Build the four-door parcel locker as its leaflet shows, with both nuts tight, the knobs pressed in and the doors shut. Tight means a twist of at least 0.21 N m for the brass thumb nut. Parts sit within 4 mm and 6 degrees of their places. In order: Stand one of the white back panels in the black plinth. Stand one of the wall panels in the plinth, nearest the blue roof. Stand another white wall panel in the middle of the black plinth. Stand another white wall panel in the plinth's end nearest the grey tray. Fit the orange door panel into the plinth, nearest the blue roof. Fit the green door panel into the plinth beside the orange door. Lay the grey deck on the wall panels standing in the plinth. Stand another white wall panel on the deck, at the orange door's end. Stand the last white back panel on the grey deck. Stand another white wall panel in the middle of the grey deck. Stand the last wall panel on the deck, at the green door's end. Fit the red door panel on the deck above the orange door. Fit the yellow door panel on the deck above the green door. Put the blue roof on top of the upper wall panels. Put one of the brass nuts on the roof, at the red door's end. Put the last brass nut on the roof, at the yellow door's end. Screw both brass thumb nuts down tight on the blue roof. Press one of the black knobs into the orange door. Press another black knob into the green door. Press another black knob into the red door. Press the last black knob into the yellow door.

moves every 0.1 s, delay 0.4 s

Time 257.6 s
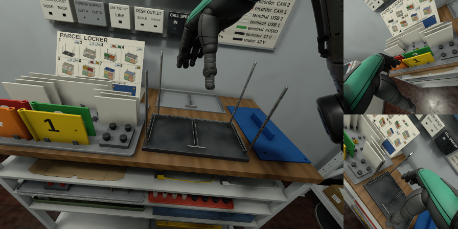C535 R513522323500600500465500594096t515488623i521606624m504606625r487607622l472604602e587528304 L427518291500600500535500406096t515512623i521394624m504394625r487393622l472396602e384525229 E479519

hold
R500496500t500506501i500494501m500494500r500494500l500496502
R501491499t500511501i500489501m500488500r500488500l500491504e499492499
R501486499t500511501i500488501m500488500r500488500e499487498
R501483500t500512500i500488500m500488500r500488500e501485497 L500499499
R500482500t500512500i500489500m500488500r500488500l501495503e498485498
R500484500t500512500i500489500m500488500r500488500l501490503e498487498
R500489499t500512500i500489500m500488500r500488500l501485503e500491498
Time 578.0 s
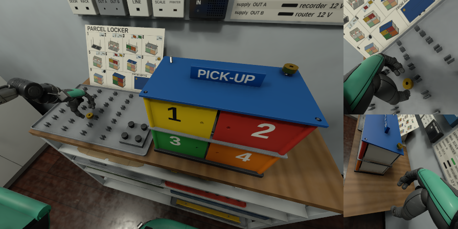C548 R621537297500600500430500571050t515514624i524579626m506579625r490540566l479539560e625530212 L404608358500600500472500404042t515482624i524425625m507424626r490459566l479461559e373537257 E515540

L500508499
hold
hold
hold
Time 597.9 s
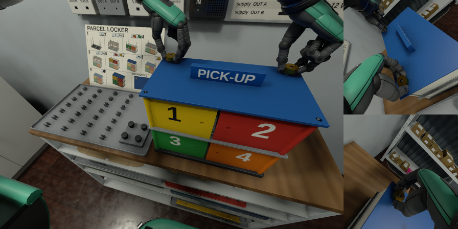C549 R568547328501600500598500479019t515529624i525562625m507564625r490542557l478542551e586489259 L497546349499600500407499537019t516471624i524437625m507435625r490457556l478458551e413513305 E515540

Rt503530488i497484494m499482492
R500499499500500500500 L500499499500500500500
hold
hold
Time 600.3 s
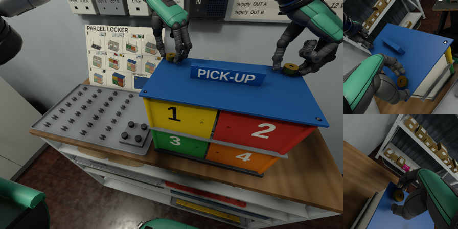C549 R568547328501600500596499473043t515517624i525575625m507576626r490540559l478540553e584489261 L497547349500600500421500562043t515482625i524425625m507424626r490460559l479461554e423515310 E515540

R500499499500472501500r500500502l501500501 L501499501500474500500r500500502l500500501
R500498498500459501500r500500502e525496475 L500499500500461500500r500500502e467495484
R500498498500450500500r500500502 L499499499500452500500r500500502l500501501
R500499499500446500500 L500499498501448500500
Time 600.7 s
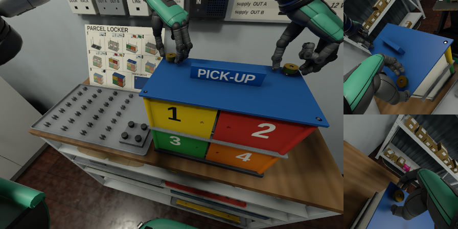C549 R568547328501600500597499474044t515517624i524576625m507576625r490540563l478539558e584489261 L497547349500600500421500561044t515483625i524424625m507424626r490460563l478460557e423515310 E515540

R500499500500445500500e538512466 L501499499501447500500r500500501e473486477
R500500500500445500500 L501500500501447500500l501500501
R500500499500445501500 L501499500500447500500
R500500499500446501500e533529470 L501499499500448500500e501475488
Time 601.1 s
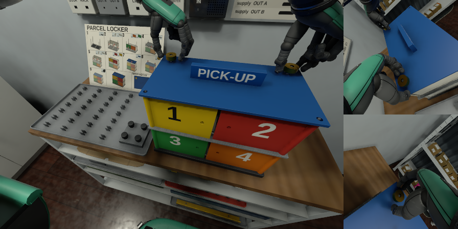C549 R569546328500600499596500526043t515518624i524576625m507576625r490540565l479539559e593488252 L497546349499600499401499516044t515483625i523424625m507424626r490460565l478460559e411513304 E515540

R501500500500446501500 L501499500501448500500
R501500500500445501500 L500500500501447500500e521468495
R501501500500445501500 L499500500501447501500
R501500501500446502500e509522501 L499499500501447501500
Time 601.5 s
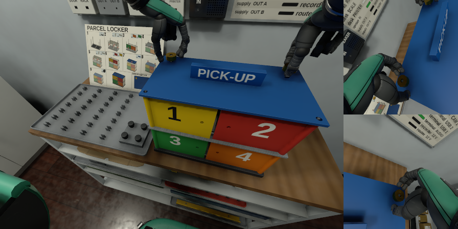C549 R568546328501600499551501586043t515518624i524576625m507576625r490540566l479539559e608495239 L497546349499600499416499445044t515483625i523424625m507424626r490460566l479461560e404507297 E515540

R501500501500446502500 L500499500501447502500
R501500501500445502500 L500500500500447501500e551477505
R500501501499445501500 L500500500500447501500
R499500501499445501500e485508538 L500500501500447502500
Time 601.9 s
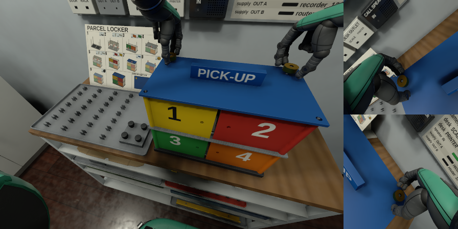C549 R568546328502600499476501597043t515518624i524576625m507576625r490540566l479539559e617507232 L497546349501600499475499403044t515483625i523424625m507424626r490460566l479461560e410495294 E515540

R499500501499448501500 L500500500499447502500
R499499501499456501500e479502536 L499500500499447501500e548503507
R499499500499468501500 L499499499500450501500
R498499499499483500500 L500499499500458501500
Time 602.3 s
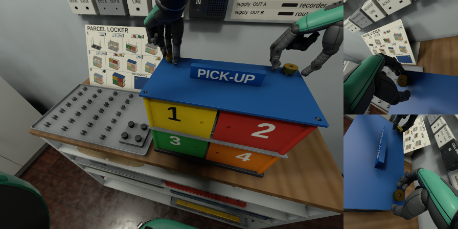C549 R569547328501600500416501554043t515518624i524576625m507576625r490540566l479539559e616513240 L497546349501600500546499411044t515483625i523424625m507424626r490460566l479461560e429486296 E515540

L500500498499470501500
L500500499499484501500
hold
hold
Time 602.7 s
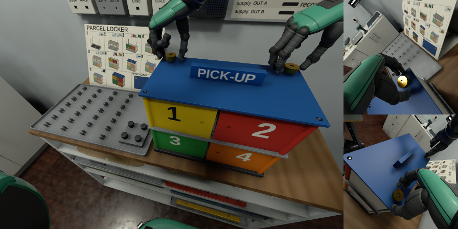C549 R568546328500600501400500495043t515518624i524576625m507576625r490540566l479539559e609514253 L497546349501600500594500465044t515483625i523424625m507424626r490460566l479461560e447487299 E515540

hold
hold
Rt500501500i499499500m499499500 Lt500498500i500501500m500502500
Rt500505500i499495500m499495500 Lt500494500i500505500m500506500
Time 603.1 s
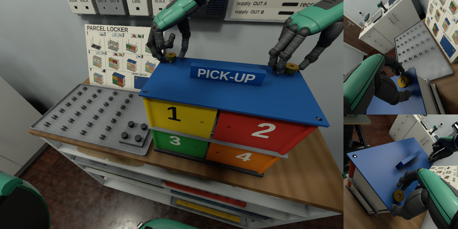C549 R568546328501600500400501490043t515518624i524576625m507576625r490540566l479539559e608514255 L497546349499600500600501493044t515483625i523424625m507424626r490460566l479461560e453490301 E515540

Ri500495500
Ri500495500m500496500 Lt500495500i500505500m500506500
Rt500503500i500495500m500496500 Lt500495500i500505500m500506500
Rt500503500i500495500m500496500 Lt500495500i500505500m500506500
Rt500503500i500495500m500496500 Lt500495500i500505500m500506500
Rt500504500i500495500m500496500 Lt500500499i500505500m500506500
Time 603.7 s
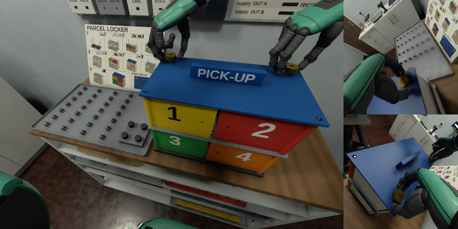C549 R568546328501600500400501490036t515521624i523572625m506573625r490540566l479539559e608514255 L497546349499600500600501492036t515479625i523428625m507428626r490460566l479461560e453490301 E515540

Rt499504500i500495500m500496500 Lt500501500i500505500m500501500
Rt500499500i500499500m500496500 Lt500496499i500501499m500503498
Rm500496500 Lt502481496i499506498m499508496r500500498l500500498
Ri500501500m500496501 Lt503472491i499510496m499512494r500500497
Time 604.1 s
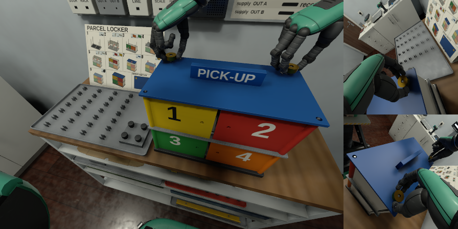C549 R568546328501600500400501490028t516524624i524567625m506568625r490540566l479539559e608514255 L497546349499600500600501492025t515475625i523434625m507435626r490460566l479461560e453490301 E515540

Rt500509499i499495499m500497499 Li499511497m499512495l501500497
Rt501519495i499490497m500493496r500500497l500500498 Lt503474491m499513495r500500497
Rt502523493i498488496m500491495 Li498512496r500500497l501499497
Rt502523492i498487496m500490495r500500497l501500497 Lt504471490i498514496m500514494
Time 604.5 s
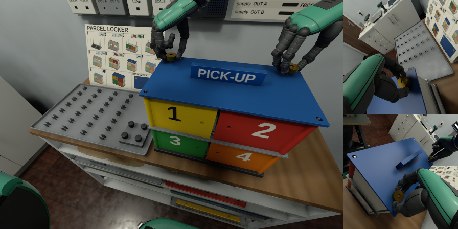C549 R568546328501600500400501490025t515524624i524565626m506564625r490540566l479539559e608514255 L497546349499600500600501492023t515474624i523436625m507437625r490460566l479461560e453490301 E515540

Rr500500497 Lt504471489i498514495m500515493r500500497l500500498
Rt502522493l501501497 Lt505469488l500500498
Rr500500497 Lt505467486i497516494m499516492r500499497l500500498
R500500499500508500500r500500497l500500498 L500499500501508499500l500499498
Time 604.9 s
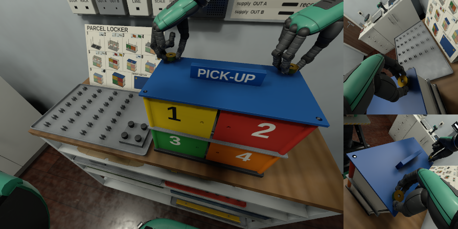C549 R568546328501600500400501490021t515527624i524564625m506563625r490540564l479539558e608514255 L497546349499600500600501492020t514472624i524436625m505437625r490460562l479461556e453490301 E515540

R500500499500520500500l500500498 L499499500500519499500r500499498l500499498e487491495
R500499499500535500500r500501497l500500498 L499499500500533500500
R500500500501546500500t504525491i498486495m499489495l500501498e520494462 L499500500500544500500m499516493r500499499l500499499
R500500499501553500500t505528490i498485495m499487495 L500500500500551499500
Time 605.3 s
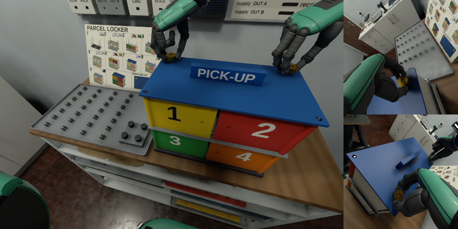C549 R568546328501600500400501491020t515527624i523564625m506562625r490540560l479540555e608514255 L497546349499600500600501492020t514472624i524437625m506438625r490459558l479460553e453490301 E515540

R500500499501555500500t506531488i498483494m499486494r499501499l500501499 L500499500500553499500e454497492
R500500500500555500500r499502499l500501499 L500499501500553500500r499499499
R500500500501555500500e501483478 L500499500500552500500
R499500500501555500500t508531488 L501500500500552499500e450516494
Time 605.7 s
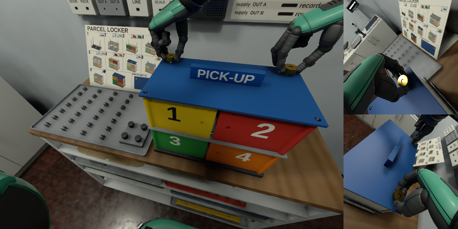C548 R568547329501600500409501542020t513528624i524563625m506563625r490541557l479540552e614514246 L497547349500600500584500445020t515472624i524436625m506438625r490458557l478459551e445487299 E515540

R498499499501555500500 L500500499500552499500
R498500499500555500500 L501500499500553500500
R499500499500555499500e476469518 L501500499499553500500e464529497
R499500499500555499500 L501500499499553499500
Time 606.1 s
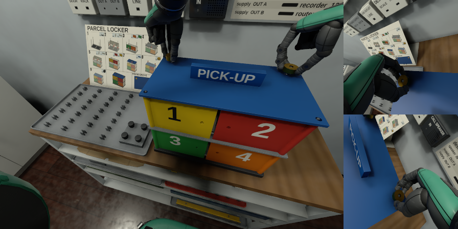C549 R568547328500600500464501593019t513528624i525563625m506562625r490542556l478542551e617509233 L497546349499600500524500403019t516472624i524436625m506438625r490457556l478458551e425488296 E515540

R498500500500556499500t509531487i496483493 L501500499499552499500
R499500500500556499500e460474535 L501500498499552499500e490525507
R499500500500555499500 L501500498499552499500
R499500500500555499500e457486536 L500500498499553499500
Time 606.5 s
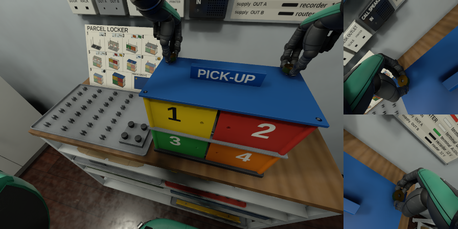C549 R569547328500600500538500592019t513528624i525563625m505563625r490542556l478542551e612498235 L497546349499600500452499412019t515471624i524436625m506438625r490457556l478458551e408497294 E515540

R499500500500555499500 L500500498499553500500
R499499500500549499500 L501500498499553500500
R499500500499539499500 L501500498499553500500t503468487i497518493e537507523
R500500500499524500500i496481493 L500500498499547500500
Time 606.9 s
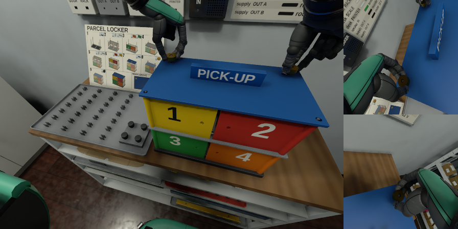C549 R569547328500600500592500540019t514529624i524564625m505562625r490542556l478542551e598488247 L497547349500600500406500466019t515471624i524436625m506438625r490457556l478458551e404508297 E515540

R500499500500511500500 L500500498499538500500
L500500498499523501500
L499500498500510501500
hold
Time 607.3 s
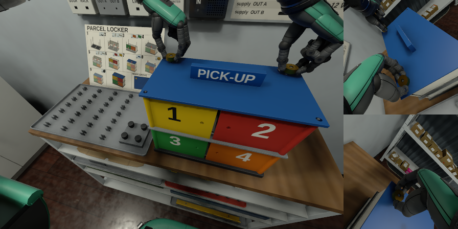C549 R568547328501600500598499479019t515529624i524564625m505562625r490542556l478542551e585488259 L497547349500600500407500538019t515471624i523436625m506438625r490457556l478458551e414514306 E515540

hold
L499499499500500500500
hold
hold
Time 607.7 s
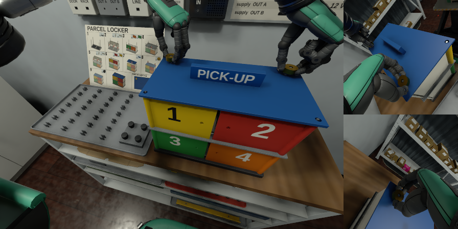C549 R568547328501600500596499474019t516529624i523564625m505562625r490542556l478542551e583489261 L498547349500600500422500562019t514472624i523436625m506438625r490457556l478458551e423515310 E515540

hold
L500499499500500500500
Rt505531488m500488495
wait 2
L500499499500500500500
hold
Rt504531488 Lt503468487m500514494
hold
Rt503529489m500489495 Lt502469488i498517494
Rt502515496i499490497m500495498 Lt501484496i499508498m500507498
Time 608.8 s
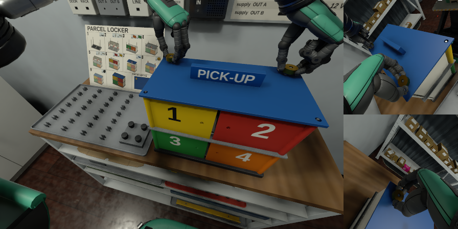C549 R568547328501600500596499474019t516529624i523564625m505562625r490542556l478542551e584489261 L498547349501600499422501563019t515472624i523436625m506438625r490457556l478458551e424515310 E515540

Rt501500500i500501500m501500500 Lt501500500i499500500m499500500
Rt501499500m500501500 Lt500501500i500499500m500499500
Rt500499500i500502500m500502500 L500500500t500501500i500498500m500498500
Rt500499500i500502500m500502500 Lt500501500i500498500m500498500
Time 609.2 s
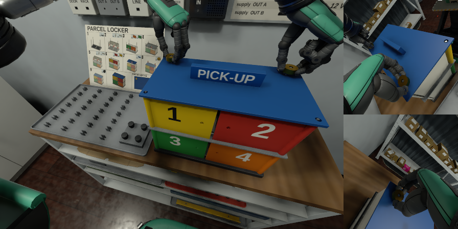C549 R568547328501600500596499474019t516529624i523564625m505562625r490542556l478542551e584489261 L498547349501600499422501563019t514472624i523436625m506438625r490457556l478458551e424515310 E515540

Rt500497500i500503500m500503500 Lt500502499i500497499m500497499
Rt500492500i500508500m500510500r500498503l501498502 Lt501508499i500491500m500490499r500502503l500500502
R500500500t499491500i500508500m501513500r500498506l501498505 Lt501508500i500490501m501489500r500502506l500501503
Rt499494500m501509500r500498506l500499504 Li500493500r500502506l501503504
Rm501503500r500500503l500499503 Li500498500r500500503l501502505
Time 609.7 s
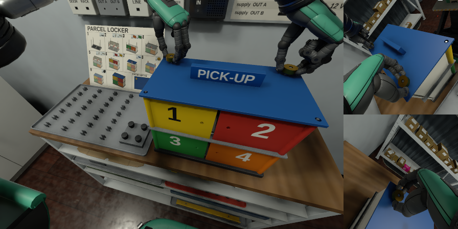C548 R568547328501600500596499474025t516526624i523567626m505565625r490542556l478542551e584489261 L498547349501600499422501563025t514475625i523434625m506436626r490457556l478458551e424515310 E515540

Rr500500502l500500502 Lr500500502l500500503
Rr500500502 Lt500499500r500500502l500500503
R500500500500493500500l500500502 L499500499500492501500t500499500
R500500500500481500500r500500502 L499500499500481502500r500500502
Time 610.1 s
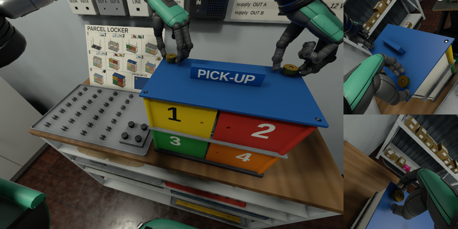C548 R568547328501600500596499474043t515518624i523576626m506577625r490540561l479540555e583489261 L498547349501600499422501563043t515482624i523424626m506425625r490460561l478460554e424515310 E515540

R500499499500467500500r500500502l500500502 L499499498500468501500r500500502l501500501
R500498499500455500500r500500502e528497473 L499498498501457500500e463493481
R500499499500448500500l501500501 L499499499501450500500
R500499499500445500500e538507465 L500499499500447500500
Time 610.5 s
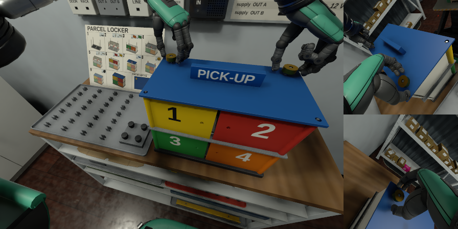C549 R568547328501600500597499477044t515517624i523576626m506576625r490540564l478539557e584489261 L498547349500600499420501560043t515483624i523424625m506424626r490460564l478461558e423515310 E515540

R500500499500445501500 L501499499500447499500
R501500500500445501500 L501499499501447499500e485479480
R501501500500446501500e535527468 L501500499501448500500
R500500500500446501500 L501499500501448500500
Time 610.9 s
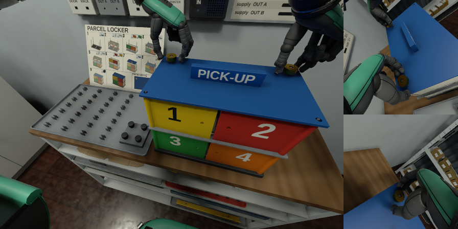C549 R569547328501600500594499533044t515517624i523576626m506576625r490540566l478539559e594488251 L497547349499600500400499509043t515482624i523424625m506424626r490460566l479461559e410513303 E515540

R500500499500445501500 L500499500501447500500
R501500500500445501500e519528486 L500499501501447501500
R502500500500445501500 L500500501500447501500
R501500501500446501500 L500500500500447501500e543470504
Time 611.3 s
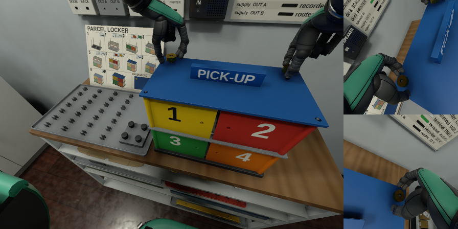C549 R568547328501600499544501590044t515517624i523576626m506576625r490540566l479539559e609496238 L497547349500600499421499439043t515482624i523424625m506424626r490460566l479461559e403506296 E515540

R501501501500446502500 L500500500501447501500
R500500501500445502500 L500499501501447502500
R500500500499445501500e489510534 L499500500500447502500e553487506
R499500500499445501500 L499500500499447501500
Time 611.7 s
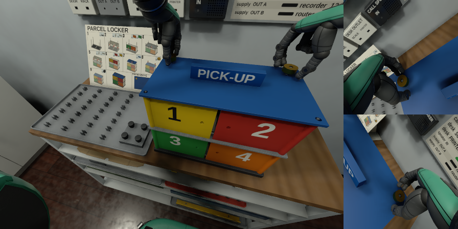C548 R568547328502600499469501595044t515517624i523576626m506576625r490540566l479539559e617507232 L497547349501600499482499402043t515482624i523424625m506424626r490460566l479461559e412495295 E515540

R498499500499451501500 L499499500500447501500e551499507
R498500500499460501500 L500499500499447501500
R499500500499474501500 L501499499499453501500
L501500499499462501500e530510506
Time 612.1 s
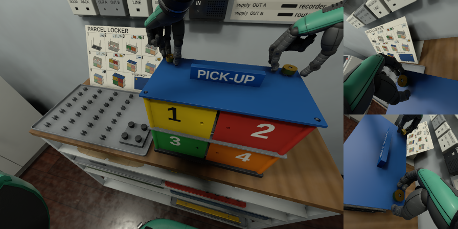C548 R569547328502600500412501547044t515517624i523576626m506576625r490540566l479539559e616513242 L497547349501600500553500415043t515482624i523424625m506424626r490460566l479461559e431487297 E515540

R500499499499497500500 L500500499500476501500
R500499499
L500499499500498500500
hold
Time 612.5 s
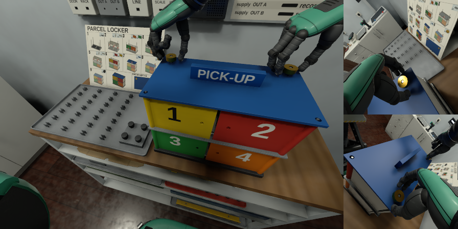C549 R568547328500600500400500493044t515517624i523576626m506576625r490540566l479539559e609515254 L497547349500600500596500471043t515482624i523424625m506424626r490460566l479461559e448489300 E515540

Ri501498500m500499500 Lt500499500m500501500
Rt500505500i501494500m500495500 Lt500495500i500505500m500506500
hold
Ri500494500m500495500 Lt500495500i500505500m500506500
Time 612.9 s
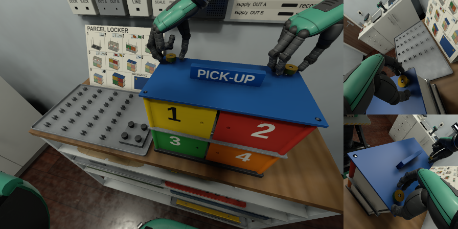C548 R568547328500600500401500490044t515517624i523576626m506576625r490540566l479539559e608515255 L497547349500600500600500492043t515482624i523424625m506424626r490460566l479461559e453490301 E515540

Rt500504500i500493500m500495500 Lt500496500i500505500m500506500
Rt500504500i500493500m500495500 Lt500496500i501505500m500506500
Rt500504500i500493500m500495500 Lt500496500i500505500m500506500
Rt500504500i500493500m500495500 Lt500496500i500505500m500506500
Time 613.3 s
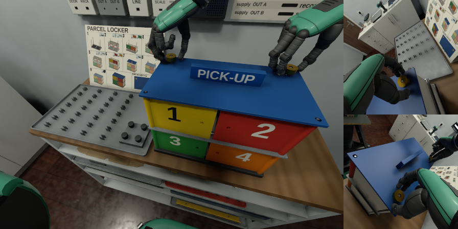C549 R568547328500600500401500490036t515520624i524571626m506573625r490540566l479539559e608515255 L497547349500600500600500492036t515479624i523428625m506429626r490460566l479461559e453490301 E515540

Rt500499500i499498499m500495500 Lt500495500i500505500m500501499
Rt500499500i499499499m500495500 Lt500492498i500504499m500505498
Rt500503500i499495499m500499500 Lt502479494i499509497m499510495r500500498l500500498
Rt501517496i499488497m500494497r500500498l500500499 Lt502476492i498511496m499513495r500500497
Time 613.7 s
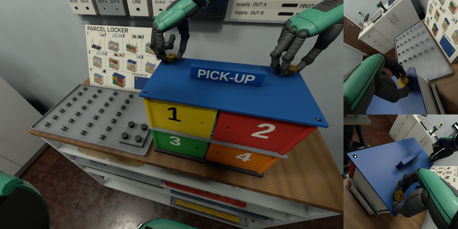C548 R568547328500600500401500490026t515525624i524564626m506567625r490540566l479539559e608515255 L497547349500600500600500492025t515475624i524433625m506435626r490460566l479461559e453490301 E515540

Rt502527492i498483495m500489494r500500497l500500497 L500500500l501500497
Rt503534486i496480492m499484492 Lt502476492i498513496m500513495r500500497
Rt503533487r500500497l501501497 Lr500500497l501499498
Rt503533487i496480492m499484493r500500497 Ll500500498
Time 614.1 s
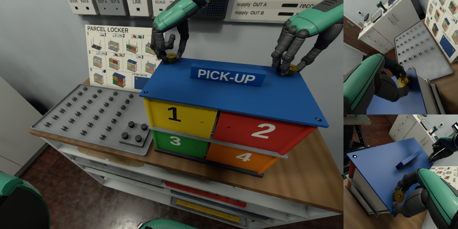C548 R568547328500600500401500490024t515524625i524563626m506563626r490540566l479539559e608515255 L497547349500600500600500492022t515473624i524435626m506436626r490460565l479461559e453490301 E515540

Ri497479492l501501498 Lr500500497l500500498
Rr500500497l500500498
Lm499512495r500499497l500499498
R500500500500507500500r500501497l500500498e504497492 L500500500500507500500
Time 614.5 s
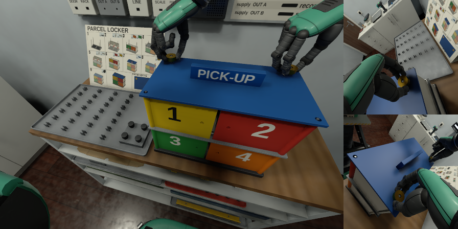C548 R568547328500600499401500490019t515527624i524561626m505563625r490540563l479540556e608515255 L497547349500600500600500492020t515472624i524436625m506438625r490460562l479461556e453490301 E515540

R500500500500519500500 L500500500500518500500
R501499500501534499500 L500500500500532500500r500499499l500499498
R501500500501546499500t505534486r500501498l500501498e520495463 L500500501500543500500e469489493
R501500500501552500500 L500500500500550500500
